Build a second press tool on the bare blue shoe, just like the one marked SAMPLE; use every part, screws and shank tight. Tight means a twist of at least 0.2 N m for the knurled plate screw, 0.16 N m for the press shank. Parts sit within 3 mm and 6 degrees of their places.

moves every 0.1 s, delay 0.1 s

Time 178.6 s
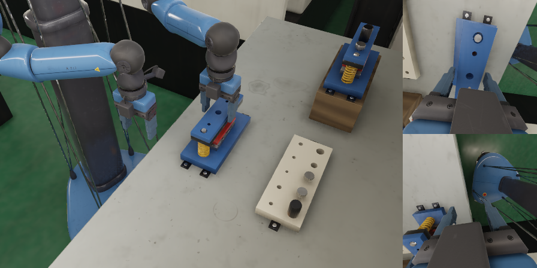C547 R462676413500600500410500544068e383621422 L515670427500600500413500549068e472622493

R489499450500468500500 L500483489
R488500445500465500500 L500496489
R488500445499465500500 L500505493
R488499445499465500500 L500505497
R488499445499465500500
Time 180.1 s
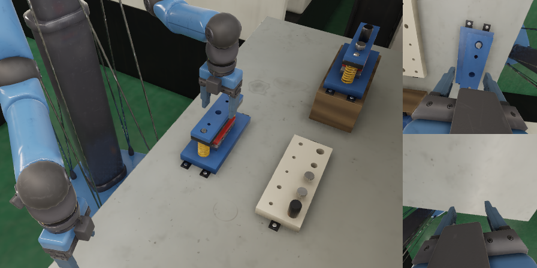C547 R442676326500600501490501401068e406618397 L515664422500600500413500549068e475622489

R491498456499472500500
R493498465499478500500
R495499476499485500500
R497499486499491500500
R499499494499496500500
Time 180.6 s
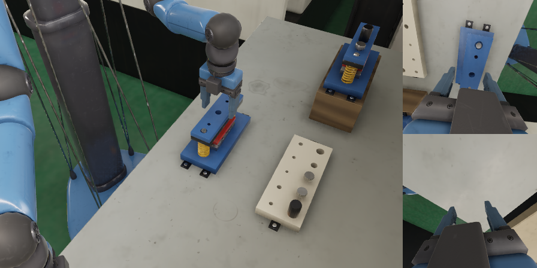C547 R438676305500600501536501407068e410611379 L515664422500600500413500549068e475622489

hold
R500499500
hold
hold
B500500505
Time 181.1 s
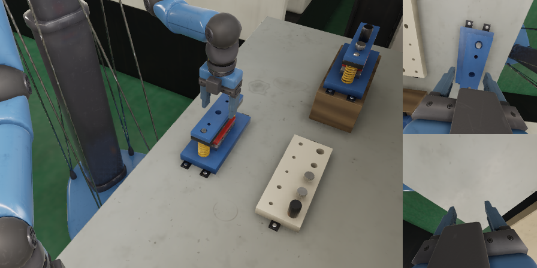C547 R437675303500600500539500408068e410610378 L515664422500600500413500549068e475622489

B500500515
B500500526
B500500535
B500501544
B500501553
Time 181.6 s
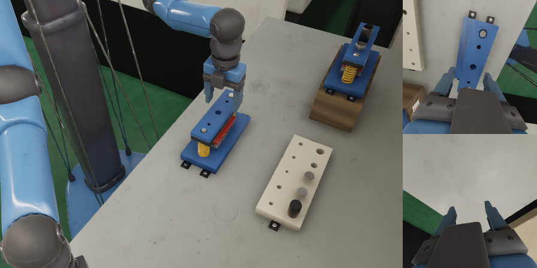C547 R450675305500600500546500411068e417610378 L518664429500600501410500543068e473622493

B500500561
B500500567
B500500572
B500500576
B500501578
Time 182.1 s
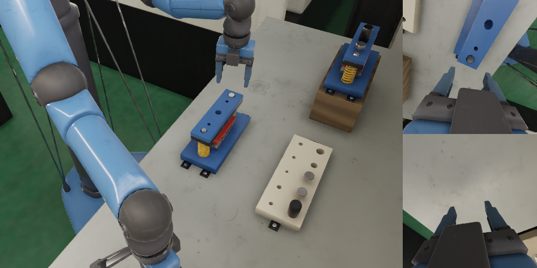C547 R489675317500600500566500425068e439610380 L526664454500600500402500520068e467622506

B500501579
B499501578
B499500576
B500500572
B500500567
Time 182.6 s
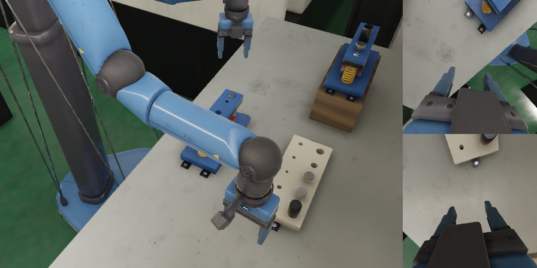C547 R531675346500600500585500447068e466610391 L526664487500600500400500491068e455622519

B500501560
B500500553
B500500544
B500500535
B500500524
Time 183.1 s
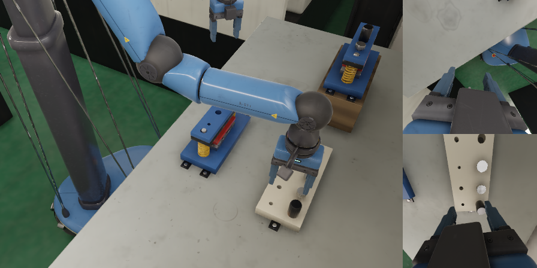C547 R556675373500600500594500467068e482610404 L521664511500600500405500469068e444622526

B500500514
hold
hold
hold
hold
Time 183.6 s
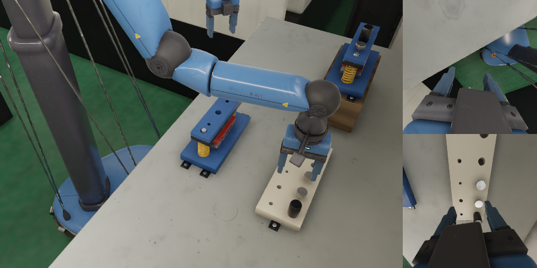C547 R561675380500600500596500471068e486610407 L519664516500600500406500465068e442622528

hold
hold
hold
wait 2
R502503497500494500476
R505507493500487500500
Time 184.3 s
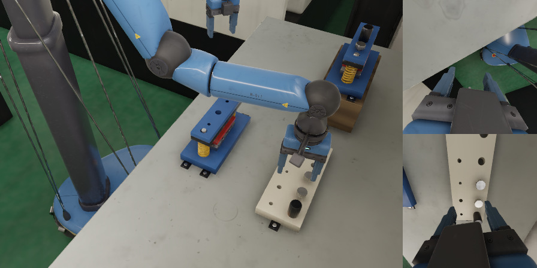C547 R561675380500600500596500473068e486610407 L519664516500600500406500465068e442622528

R507509491500483500500
R508509490500481500500
R507508491500483500500
R505507493500487500500
R503504496500491500500
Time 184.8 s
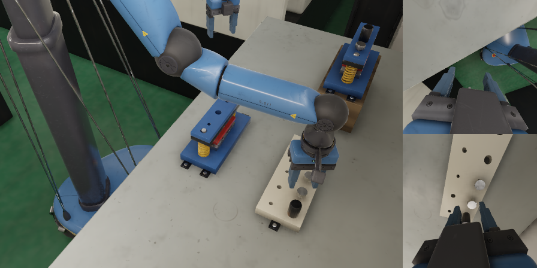C547 R565680375500600500600500503044e491607404 L519664516500600500406500465068e442622528

R501502498500495500500
R501500499
hold
hold
R500500500
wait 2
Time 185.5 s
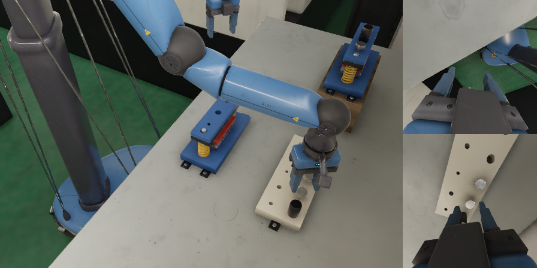C547 R565681374500600500599500510044e493605403 L519664516500600500406500465068e442622528

hold
hold
hold
R500500501
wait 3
R500509500
R500518500
R500517500
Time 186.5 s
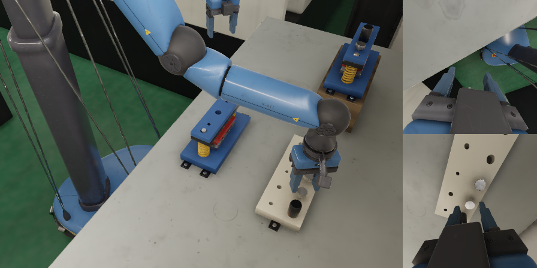C547 R566683374500600500600500510044e494605402 L519664516500600500406500465068e442622528

R500512500
hold
hold
hold
R499500500500500500469
